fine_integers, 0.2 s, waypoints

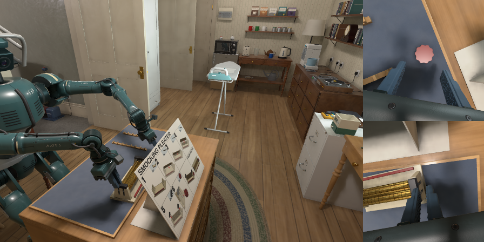R 650 -90 956, 25 13 -96, 10 -99 -11, 12. L 635 263 910, 23 30 -93, 82 -57 1, 62. Base. Camera 1064 -587 1534, -27 85 -45, 95 32 2
64954,-9049,95589,-29954,-1366,-3875,1150,63522,26307,90995,-25929,-13581,-5186,6185,0,0,0

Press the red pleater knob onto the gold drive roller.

65039,-10321,95399,-29263,-1191,-3751,861,63625,26643,90411,-25897,-13001,-5923,6184,11,-2,0
